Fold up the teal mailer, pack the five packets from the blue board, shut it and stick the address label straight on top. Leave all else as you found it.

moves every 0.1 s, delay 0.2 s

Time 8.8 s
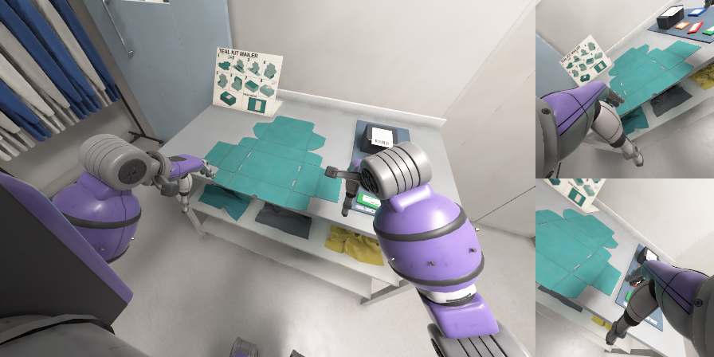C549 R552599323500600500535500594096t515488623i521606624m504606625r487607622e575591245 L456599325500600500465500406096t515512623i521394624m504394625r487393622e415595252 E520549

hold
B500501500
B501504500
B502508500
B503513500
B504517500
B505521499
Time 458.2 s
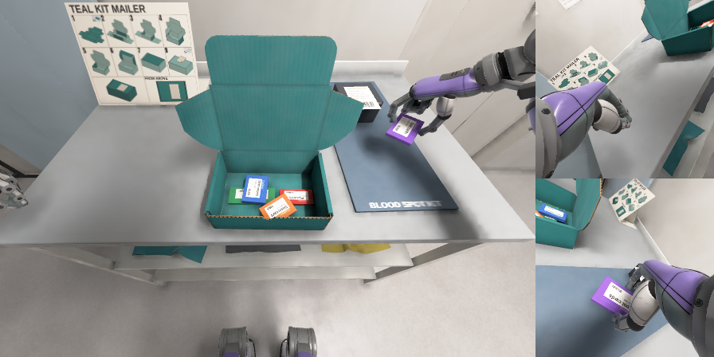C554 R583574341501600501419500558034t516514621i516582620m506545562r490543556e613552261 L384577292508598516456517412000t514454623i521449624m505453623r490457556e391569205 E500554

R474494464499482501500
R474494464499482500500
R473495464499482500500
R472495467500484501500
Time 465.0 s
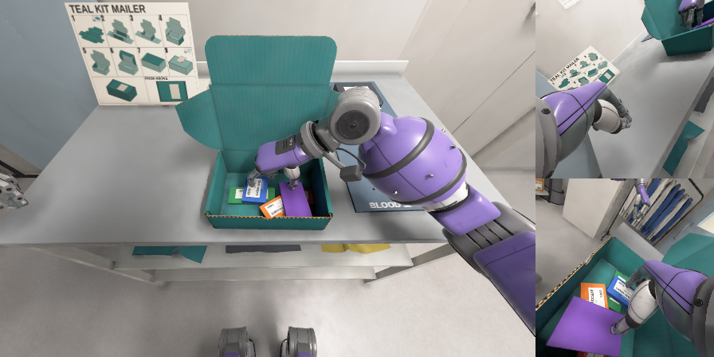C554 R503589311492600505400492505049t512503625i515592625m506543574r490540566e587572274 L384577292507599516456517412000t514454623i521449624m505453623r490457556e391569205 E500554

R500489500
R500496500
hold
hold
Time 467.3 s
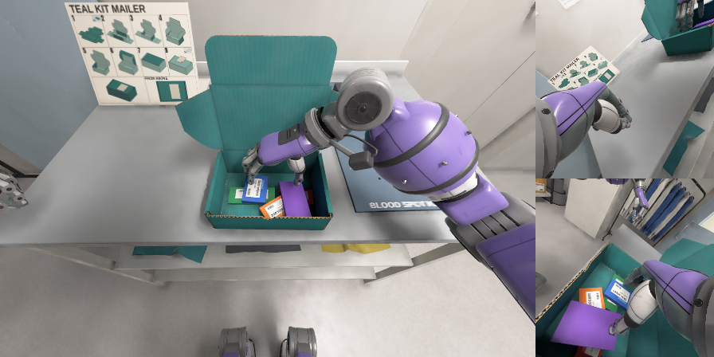C554 R505584309496600503400496505082t515500625i521596625m504597625r488598622e588569276 L384577292507598516456517412000t514454623i521449624m505453623r490457556e391569205 E500554

R505500496498500498500t500504500i500495500m500495500r500495500
R505500495499500498500t500504500i500495500m500495500r500495500
R506500494t500504500i500495500m500495500r500495500
R507501493500500499500t500504500i500495500m500495500r500495500
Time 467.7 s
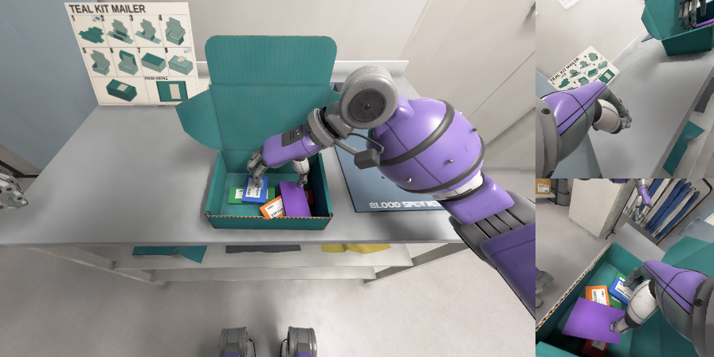C554 R507584307499600501400499505071t515505625i521590625m504591625r488592622e589568276 L384577292507598516456517412000t514454623i521449624m505453623r490457556e391569205 E500554

R507502493t500504500i500495500m500495500r500495500
R507502493t500503500i500495500m500495500r500495500
R507501493t500504500i500495500m500495500r500495500
R507501493t500504500i500495500m500495500r500495500
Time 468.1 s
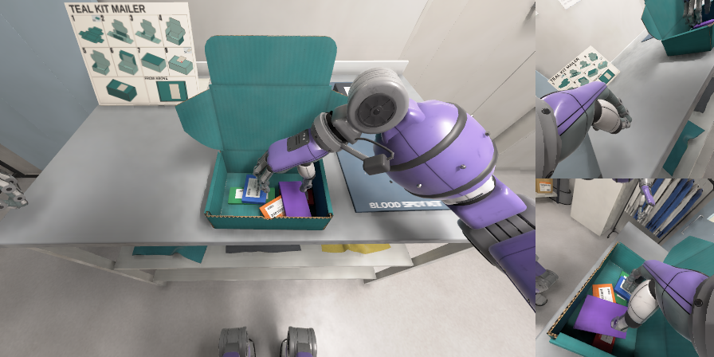C554 R510584305500600501400500505060t515509625i521584625m504585625r488585622e592568273 L384577292507598516456517412000t514454623i521449624m505453623r490457556e391569205 E500554

R506502493t500504500i500495500m500495500r500495500
R504505496t500504500i500495500m500495500r500495500
R502507499t500504500i500495500m500495500r500495500
R501508500t500504500i500495500m500495500r500495500
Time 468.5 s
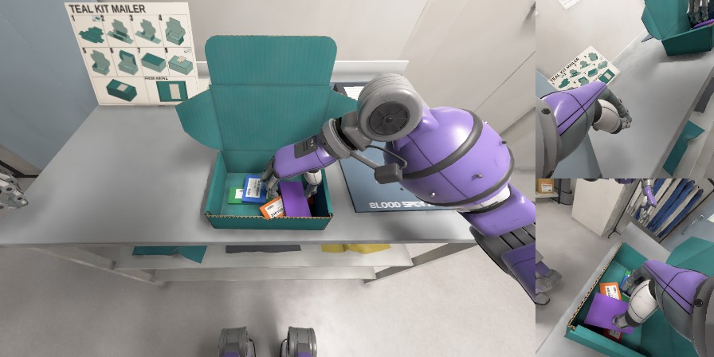C554 R513585302500600501400500505049t515514625i521577625m504579625r488579622e595568270 L384577292507598516456517412000t514454623i521449624m505453623r490457556e391569205 E500554

R500509500t500504500i500495500m500495500r500495500
R500509500t500504500i500495500m500495500r500495500
R500509500t500505500i500495500m500495500r500495500
Rt500505500i500495500m500495500r500495500
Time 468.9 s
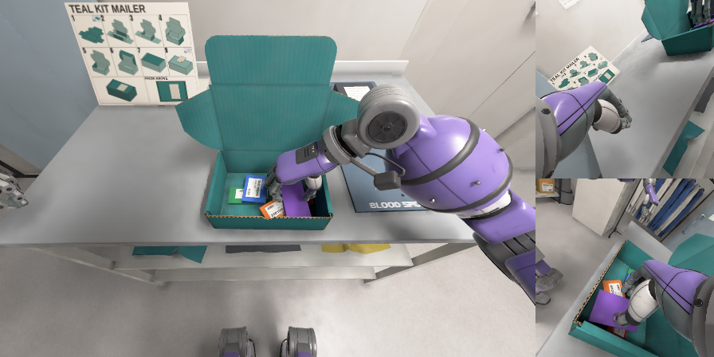C554 R513589302500600501400500505039t515518625i521571625m504573625r488573622e595570269 L384577292507598516456517412000t514454623i521449624m505453623r490457556e391569205 E500554

Rt500505500i500495500m500495500r500495500
Rt500505500i500495500m500501500r500495500
Rt500505500i500495500r500495500
Rt500505500i500494500r500495500
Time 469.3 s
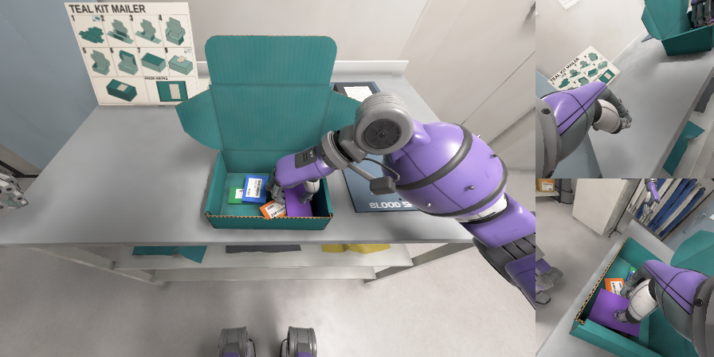C554 R513590302500600501400500505027t515524625i521565626m504567625r488567622e595570268 L384577292507598516456517412000t514454623i521449624m505453623r490457556e391569205 E500554

Rt500506500i500494500r500495500
Rt500505500i500494500r500495500
Rt500505500i500494500r500495500
Rt500505500i500494500r500495500
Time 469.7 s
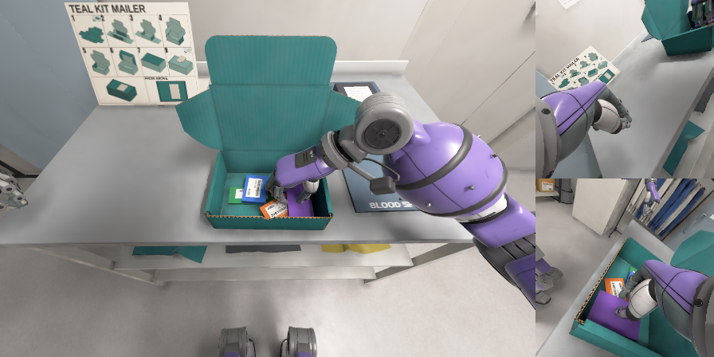C554 R513590302500600501400500505018t515530625i521558626m504570625r488561622e595570268 L384577292507598516456517412000t514454623i521449624m505453623r490457556e391569205 E500554

Rt500505500r500495500
Rt500506499i500499499r500495500
Rt500506499r500499500
Rt500506500
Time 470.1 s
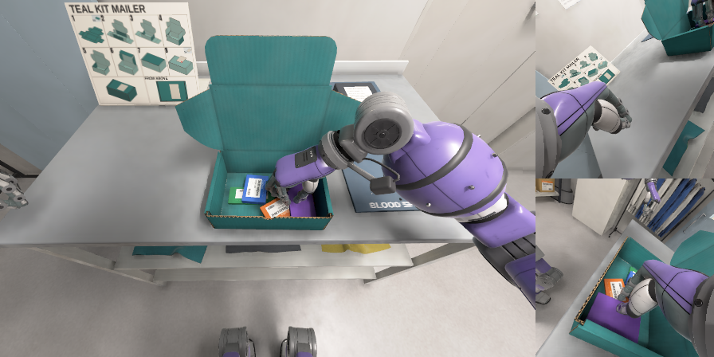C554 R513590302500600501400500505011t515535625i521553626m504570625r488555622e595570268 L384577292507598516456517412000t514454623i521449624m505453623r490457556e391569205 E500554

hold
R500501500t500503499i500499500m500499500r500501499
Rt501517492i499489496m500493498r500499499
Rt504531483i498481491m501489496r500495498
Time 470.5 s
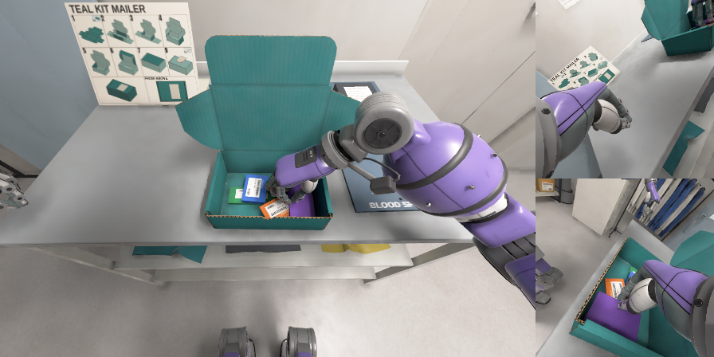C554 R513590302500600501400500505006t515540625i521554625m504570625r488555622e595570268 L384577292507598516456517412000t514454623i521449624m505453623r490457556e391569205 E500554

Rt505537478i498476488m501488496r500495498
Rt506533480i497477488r500496498
R500502500t507521486i497484491r500499500
R500503500t507521486i498485492r500498500
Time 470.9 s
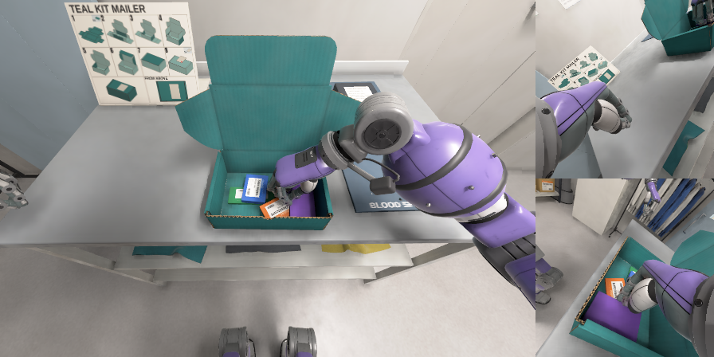C554 R513591302500600501400500505000t512556618i521545622m504562623r488551620e595570268 L384577292507598516456517412000t514454623i521449624m505453623r490457556e391569205 E500554

R500504500t503487506i500506503m500499502r500501502
R500505500
Rm500498502
R501506500m500496501
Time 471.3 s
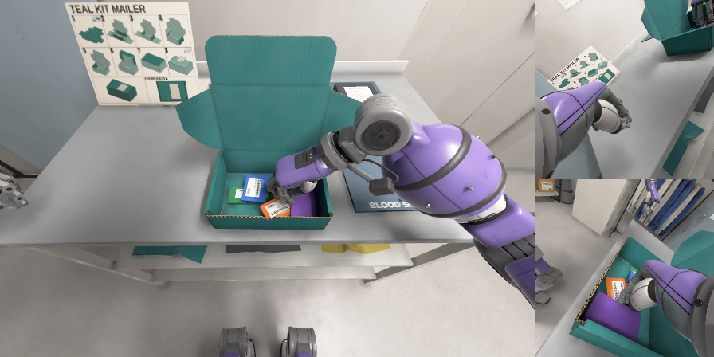C554 R513591302500600501400500505000t511552620i521545623m504562624r488550620e596570268 L384577292507598516456517412000t514454623i521449624m505453623r490457556e391569205 E500554

Rm500495500
Rm500494500
Rm500493499
R500505502m500493499
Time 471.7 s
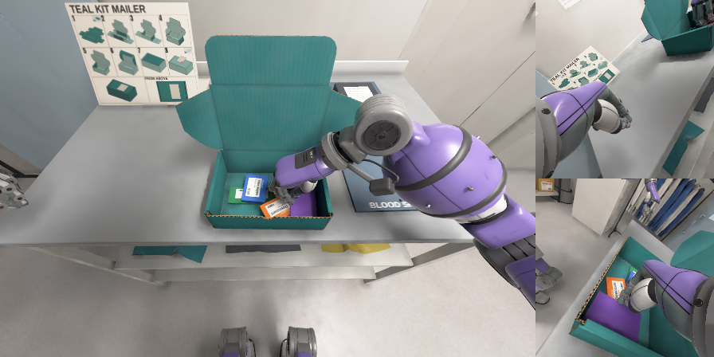C554 R513591302499600501400499505000t510550621i520545623m504559627r488550621e596570268 L384577292507598516456517412000t514454623i521449624m505453623r490457556e391569205 E500554

R499504503t505496502i500504502m500495498
R498504505t506511495i500496498m500491495
R498504506t508525486i499488494m501487493
R498503507t510530481i498485491m501486492
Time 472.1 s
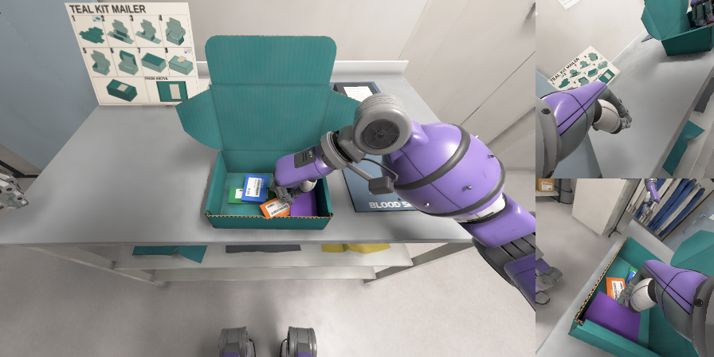C554 R512591303500600501400500505000t510550621i520544622m504557627r488551621e595570269 L384577292507598516456517412000t514454623i521449624m505453623r490457556e391569205 E500554

R498502507t509528482i498487492
R498502507500500500500
R497501507
R497500507i499490494
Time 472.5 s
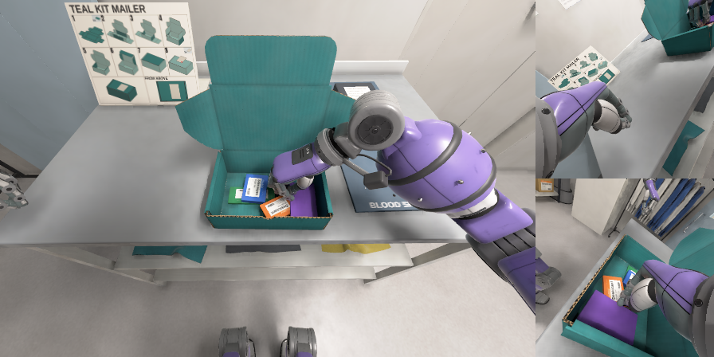C554 R511591305500600500400500505000t511553620i520540620m503557626r488551621e593571270 L384577292507598516456517412000t514454623i521449624m505453623r490457556e391569205 E500554

R497500506
R497499506
R498499505
R499499503
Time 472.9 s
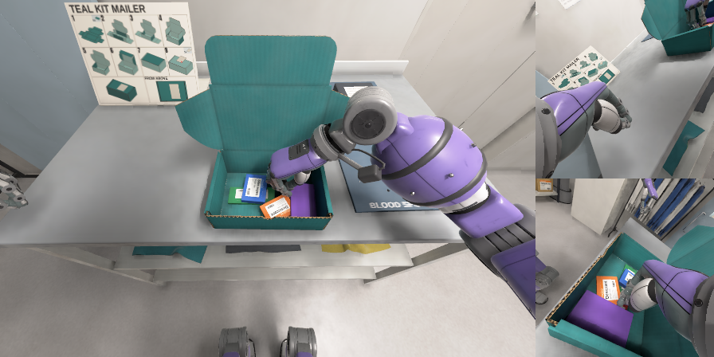C554 R510591307500600500400500505000t511553619i520541621m503557626r488551621e591570272 L384577292507599516456517412000t514454623i521449624m505453623r490457556e391569205 E500554

hold
hold
hold
R500495500t508522486i499492495m502487493r500501500
R500490500t506505497i500503500m501493496r500504500
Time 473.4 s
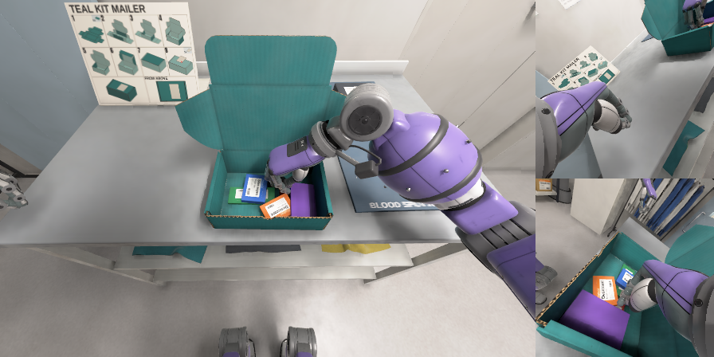C554 R510591308500600500400500505000t511553619i520541621m503557626r488551621e591570272 L384577292507598516456517412000t514454623i521449624m505453623r490457556e391569205 E500554

R502489498500503498500t504487504i501515504m501500499r500508500
R504491496499506496500t504481505i501517504m500502499r500508500
R508494494498510493500
R510497492498512491500
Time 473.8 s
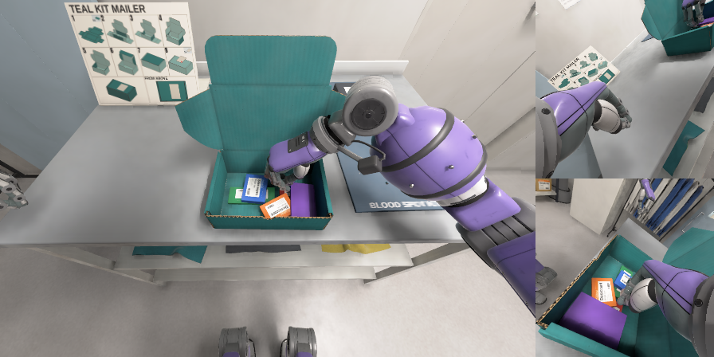C554 R511587308502600500400502508000t511551619i520545621m504559626r488557621e591568274 L384577292507598516456517412000t514454623i521449624m505453623r490457556e391569205 E500554

R512500491497514490500
R512500491497514489500
R511500491497513490500
R509501492498511491500
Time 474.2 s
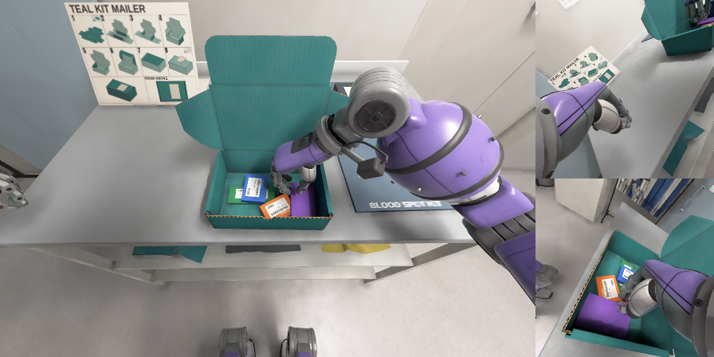C554 R516586304516598494406517528010t515535624i521559625m504560625r488560621e592566275 L384577292507598516456517412000t514454623i521449624m505453623r490457556e391569205 E500554

R506504495499507495500
R502506498
R500507500
R500508500
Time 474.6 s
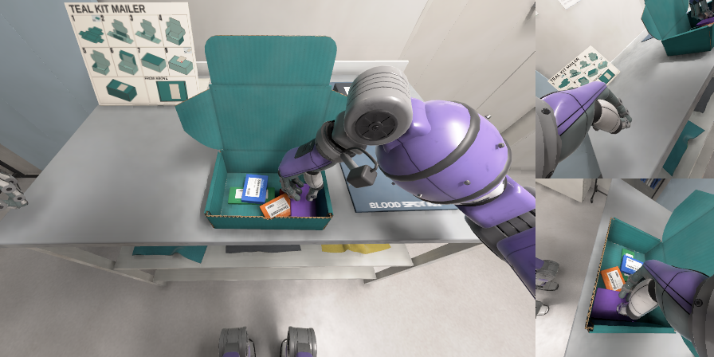C554 R519587301523597490411525538010t515534624i521559625m504560625r488560621e593566275 L384577292507598516456517412000t514454623i521449624m505453623r490457556e391569205 E500554

R500508500
R500508500
R500505500500500499500
Ri500502501m500501501
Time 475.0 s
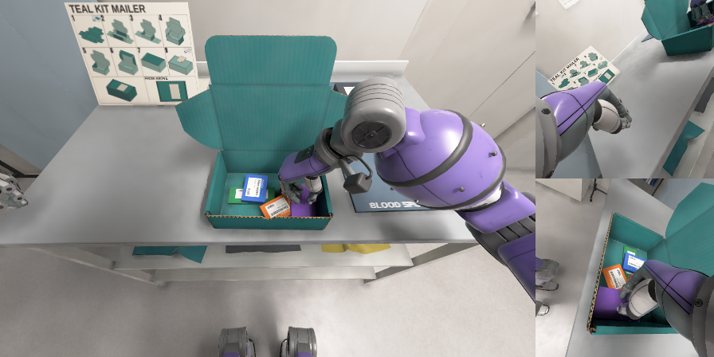C554 R519590302523597490411525537009t515534624i521558625m504559625r488560621e593567274 L384577292507598516456517412000t514454623i521449624m505453623r490457556e391569205 E500554

Ri500503502
Ri500504502m500503502
Ri500505502
Ri500507502m500504502
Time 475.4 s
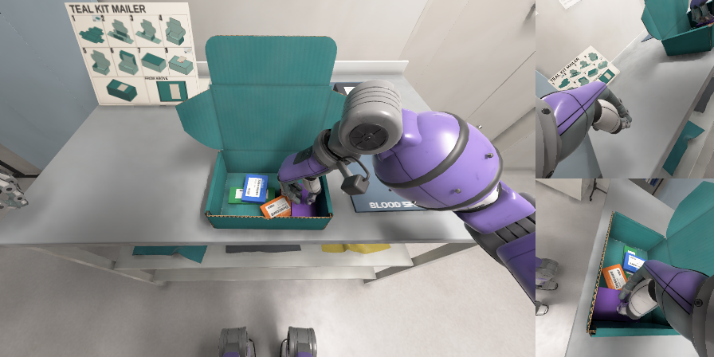C554 R519590302524597491411525538007t515534624i521556624m504557624r488560621e593567274 L384577292507598516456517412000t514454623i521449624m505453623r490457556e391569205 E500554

hold
R500504502i500508502m500504502
R499504505i500508502m500505503
R499504506i500509502
R498504507i500510503
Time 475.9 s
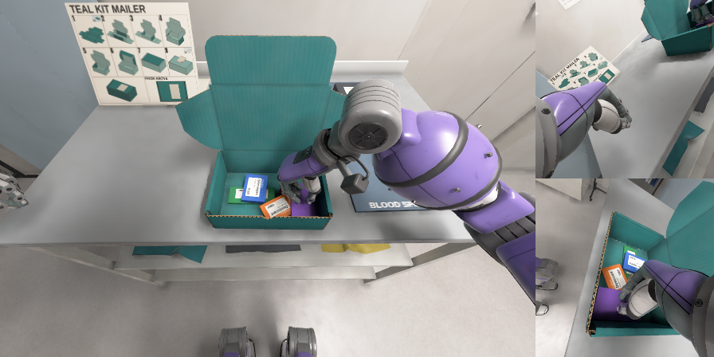C554 R519590303524597490411526538007t515534624i521555624m504558625r488560621e592567275 L384577292507598516456517412000t514454623i521449624m505453623r490457556e391569205 E500554

R497504507i500511503m500506502
R496504507i500512503
R496504508i500513503m499507502
R496504508i501514503
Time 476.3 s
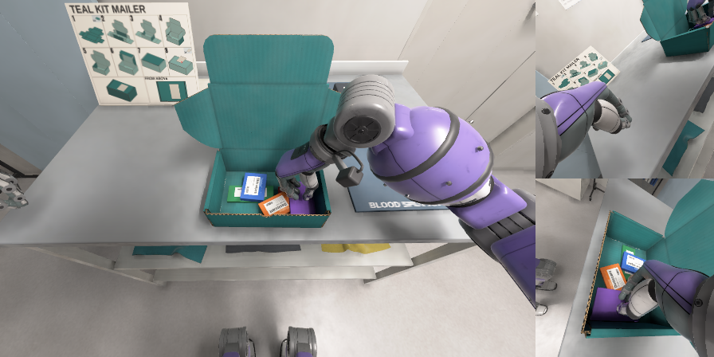C554 R518590305524597490411526537007t515534624i521555624m504558625r488560621e591567276 L384577292507598516456517412000t514454623i521449624m505453623r490457556e391569205 E500554

R496504508i501514503
R496504508i501515504
R495504508i501515504m500505502
R496505507
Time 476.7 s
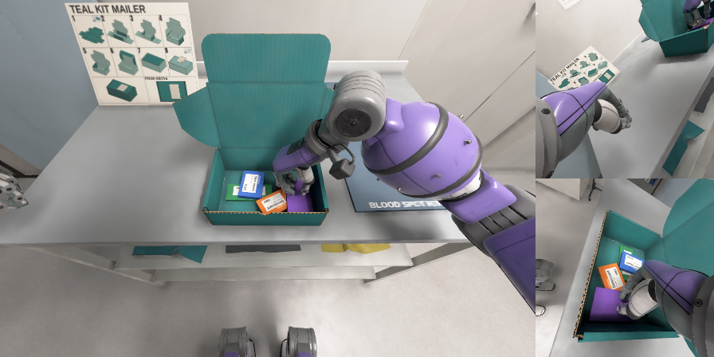C554 R516590308524597490411526537009t515534624i521557624m504561625r488560621e588566278 L384577292507598516456517412000t514454623i521449624m505453623r490457556e391569205 E500554

R497505505i500516504m500504502
R499505502i500517504
Ri500518504
hold
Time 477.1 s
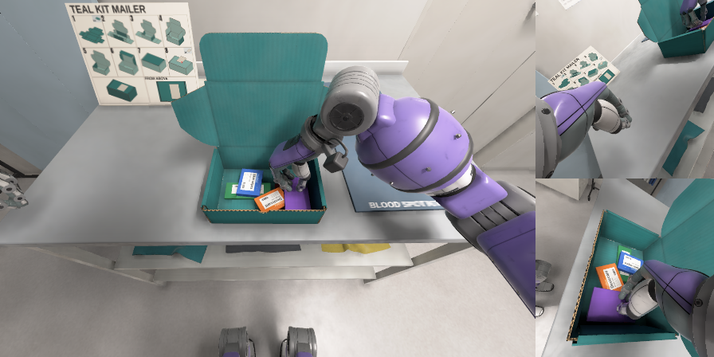C554 R515590310524597490411526537010t515534624i521557625m504561626r488560621e587566279 L384577292507598516456517412000t514454623i521449624m505453623r490457556e391569205 E500554

Ri501518503m500503501
Ri501518503m500502501
Ri501519503
Rm499501501
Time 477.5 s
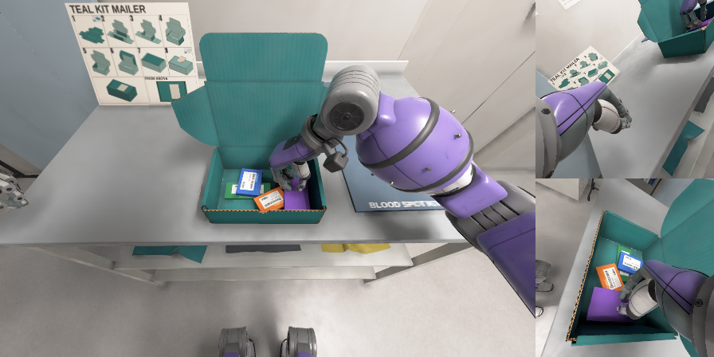C554 R515590310523597490411525538010t515534624i521558625m504562626r488560621e587566279 L384577292507598516456517412000t514454623i521449624m505453623r490457556e391569205 E500554

Ri501519503
Rm500500501
Rm501500500
hold
hold
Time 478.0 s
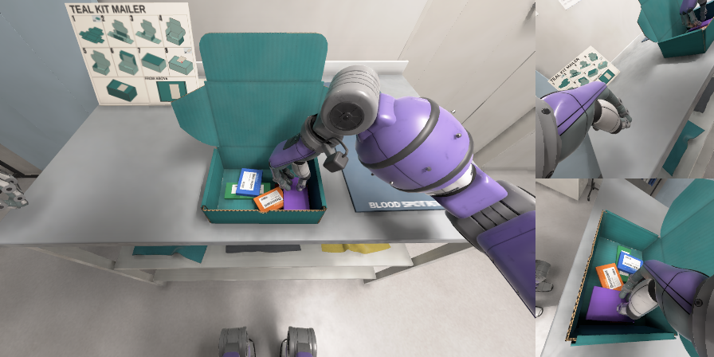C554 R515590310523597491411525538011t515534624i521559625m504561626r488560621e587566279 L384577292507598516456517412000t514454623i521449624m505453623r490457556e391569205 E500554

Ri501518504m500499499
Ri501518504
R500502500e501497498 L500496501e500497500
R500495500e500491497 L500489501e500491500
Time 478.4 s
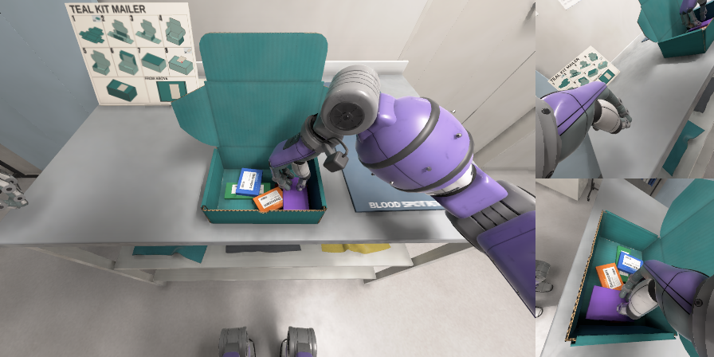C554 R515590310523597491411525538011t515534624i521560625m504560626r488560621e587566279 L384577292507598516456517412000t514454623i521449624m505453623r490457556e391569205 E500554

R500486500e499484496 L500482501501500500500e500483500
R500478500501500500500i500507500e498479497 L500476500e499479500
R500470500i499489498e498475500 L500471500e497476502
R500472500i499484497e498476500 L500473500e498477502
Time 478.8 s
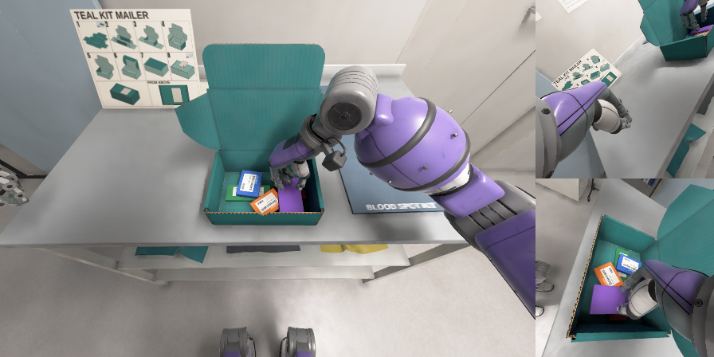C554 R515590311524597491411525538019t515534624i522577629m504560625r488560621e587567279 L384576293508598517456518412000t514454623i521449624m505453623r490457556e391570207 E500554

R500478501i500486497e499477498 L500479500e500480500
R500479500e499477497 L500479500e500480500
R500480500e499478496 L500480500e500480500
R500479500e498477496 L500479500e500479500
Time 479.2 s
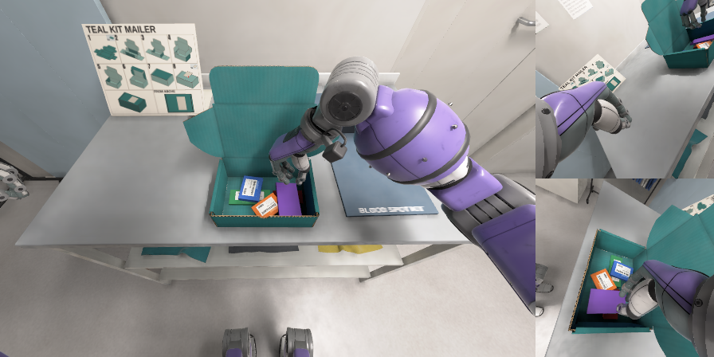C554 R515589314524597491411525538011t515534624i521560625m504560625r488560621e586567282 L384575296508598517456518412000t514454623i521449624m505453623r490457556e390571210 E500554

R500481500e499477494 L500481500e501479499
R500483499e499477492 L499483500e501479498
R500489499e499480491 L500489500e502481497
R500497499499500500500e498490493 L500496499499500500500e502489497
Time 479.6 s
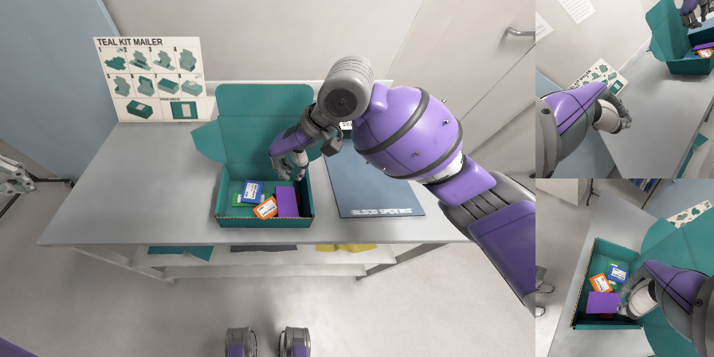C554 R515591318524597491411525538011t515534624i521560625m504560625r488560621e586566283 L384577300508598517456518412000t514454623i521449624m505453623r490457556e390571214 E500554

R500503499 L500501499
hold
hold
hold
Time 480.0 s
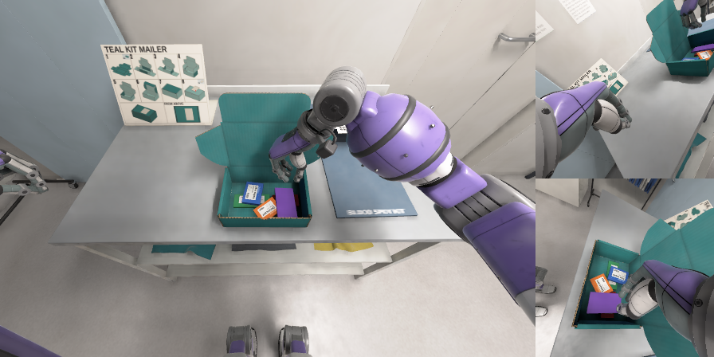C554 R515594319524597490411526537011t515534624i521560625m504560625r488560621e585568283 L384580301508598516456517412000t514454623i521449624m505453623r490457556e391572215 E500554

Lt504470483i498515493m499511493
Lt504473486i499510496
Lt502491496i501490503m500498499r500505508
Lt500523504i498463505m501472505r500503535
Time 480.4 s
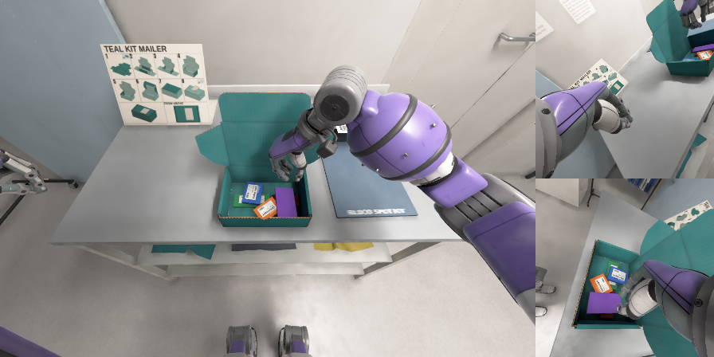C554 R515594319524597490411526538011t515534624i521560625m504560625r488560621e585568283 L384580301508598516456517412000t516454623i525451623m506453623r490457556e391572215 E500554

Lt498545504i499455502m500451505r498470562
Lt496555501i499460498m499453503r498441556
Lt500538497i497477496m497472499r498433529
Lt501519496i498489497m498487498r500465505
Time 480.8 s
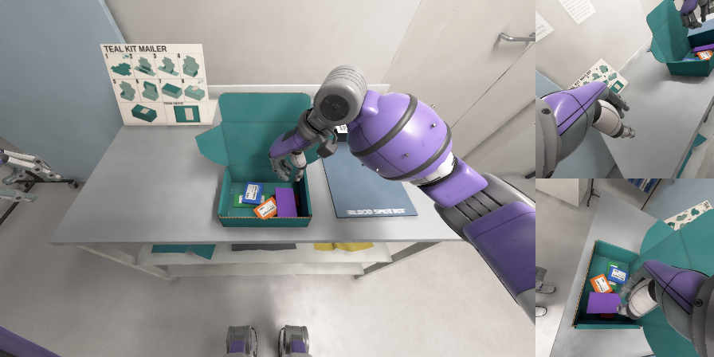C554 R515594319524597490411526538011t515534624i521560625m504560625r488560621e585567283 L384580301508598516456517412081t514499626i523401626m506405628r488421623e391572215 E500554

Lt501509498m499491498r500486498
Lr500494498
R500499500t500498500i500502500m500502500r500502500 L501500501t500497501i500502501m500498499r500498499
R506494501500495501500t500492500i500507500m500507500r500508500 L509497504500506501500t500490501i500507501m500506499r500506500
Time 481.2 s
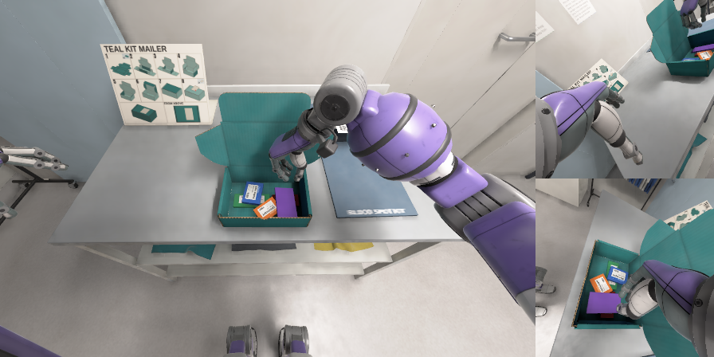C554 R515594319524597490411526538011t515534624i521560625m504560625r488560621e585567283 L384580301508598516456517412096t515511623i521395625m504395626r488396622e391572215 E500554

R514487502500490503500t500487500i500513500m500513500r500513500 L519494507499514502500t500485501i500512501m500512500r500512500
R519483503500488504500t500484500i500515500m500515500r500514500 L526493510499518502500i500512500m500512500r500512500
R519483504500487504500r500511500 L527493511499518502500t500490499i500510499m500512500r500511500
R519482504499487505500 L527492510500519502500t500489500i500510500m500512500r500512500
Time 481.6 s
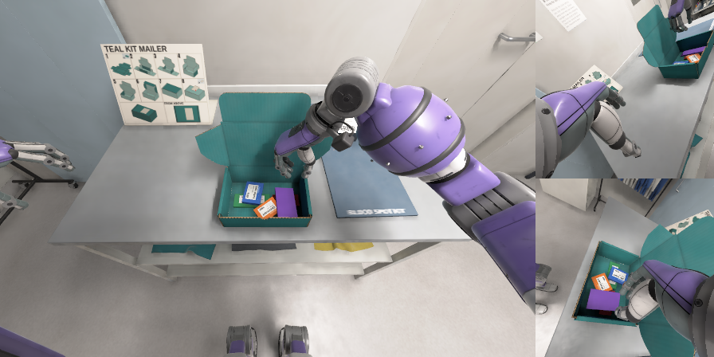C554 R519589320521597493406522527035t515522624i521572625m504572625r488572621e589565282 L391578304508599514442515420076t515497625i521407626m504405625r488406622e388569218 E500554

R519482503499487505500 L527492510500519502500t500493500i500512500m500512500r500512500
R520482503500487504500 L527493510499519501500t500494500i500505500m500510500r500505500
R519483503500487504500 L527493511499518501500t500496500i500505500m500505500r500505500
R519483503500487504500 L527492511500518502500m500503500
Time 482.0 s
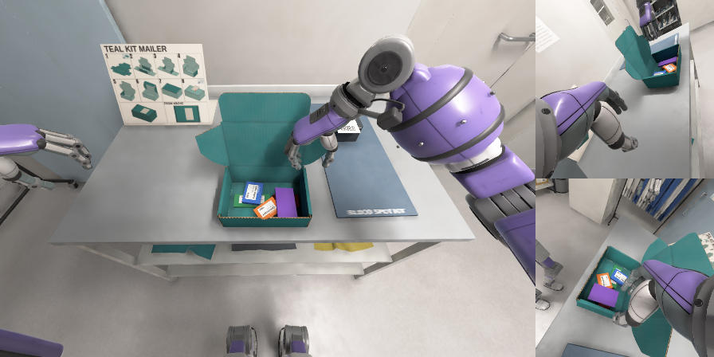C554 R527582322516599496402516508046t515516624i522577625m504577625r488578621e594561281 L402575308508599510421512440053t515488624i521420625m504419625r488419622e383562226 E500554

R519483503500487504500 L527492511500518502500t500499500
R519483504500487504500 L527492510499518502500t500492499i500506499m500504499
R519483504499487504500 L527493510499518502500t500499500i500501500m500501500
R519482503499487504500e506486503 L527492510500518501500i500499500
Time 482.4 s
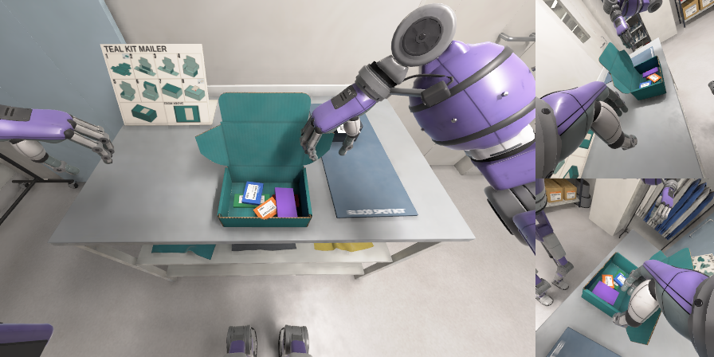C554 R535575323510600499401510489047t515516624i522577625m504577625r488578621e597557281 L414572313507600507408509462046t515484624i521423625m504423625r488422622e379552236 E500554

R519483503500487504500e508482502 L527493511500518501500m500498500
R520483503500487504500e509479502 L528493511499519502500
R519483504500487504500e507479502 L527492511499519502500
R515487505500488504500e504482503 L527492510500518502500
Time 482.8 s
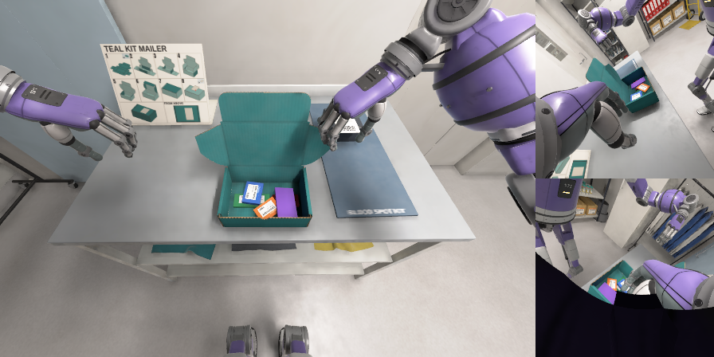C554 R544566325503600500406503467047t515516624i522577625m504577625r488578621e600550282 L427568317505600503400505493047t515484624i521422625m504422625r488422622e383552252 E500554

R510491506501488504500e502485504 L527492510500518502500e517498535
R504497508503488504500e499488505 L527493510499518502500e515490533
R499501510504488505500e497491506 L528492511499518502500e515485532
R496504510504488505500e494495507 L527492510500518502500e516484530
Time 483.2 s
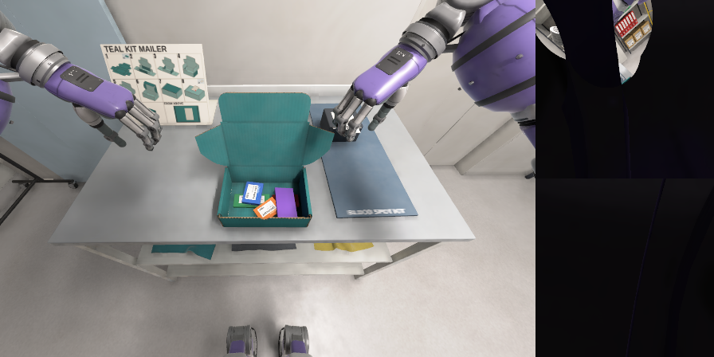C554 R548563327497600502412498452047t515516624i522577625m504577625r488578621e601544283 L437566321503600501401503516047t515484624i521422625m504422625r488422622e390551268 E500554

R495505511504488505500e492497508 L527494510500518502500e518484529
R494504511504488505500e492495508 L522496511501518499500e516485524
R495504511504488506500e492495508 L516500512503517496500e513489518
R495505511504489506500e492496508 L510503512504516494500e510492512
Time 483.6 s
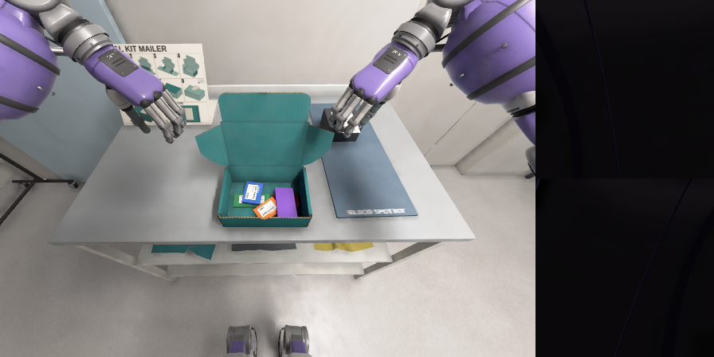C554 R545565332488599506423495437047t515516624i522577625m504577625r488578621e598541286 L448563326501600501409501542047t515484624i521422625m504422625r488422622e397544280 E500554

R495504511504489505500e491494508 L508504512505516493500e509493510
R496505511504488505500e490495508 L507506513506516493500e509493509
R495505511504488505500e489495509 L507507513506516493500e509493510
R495506510504489505500e490494508 L507506514506516492500e510493511
